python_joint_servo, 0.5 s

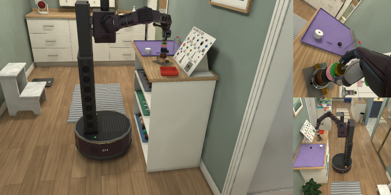R joints 119 49 -119 107 115 -43 -16, 483 -105 1036, 0 -1 -100, 45 89 -1, 41, tips 13 14 104, 20 67 105, 6 67 105, -8 34 50, -18 34 46. Torso joints 654. Base. Camera -31 -1793 1463, 20 86 -46, 98 -21 5
arm.servo_j([2.071, 0.856, -2.074, 1.876, 2.010, -0.755, -0.277])
arm.gripper.move(0.041)
arm.move_thumb(0.013, 0.014, 0.104)
arm.move_index(0.020, 0.067, 0.105)
arm.move_middle(0.006, 0.067, 0.105)
arm.move_ring(-0.008, 0.034, 0.050)
arm.move_little(-0.018, 0.034, 0.046)
torso.move(0.654)
base.move(0.000, 0.000, 0.000)

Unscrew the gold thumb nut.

arm.servo_j([2.135, 0.768, -2.079, 2.142, 1.215, -1.031, 1.316])
arm.gripper.move(0.040)
arm.move_thumb(0.012, 0.013, 0.104)
arm.move_index(0.020, 0.065, 0.105)
arm.move_middle(0.006, 0.066, 0.105)
arm.move_ring(-0.008, 0.034, 0.054)
arm.move_little(-0.017, 0.033, 0.050)
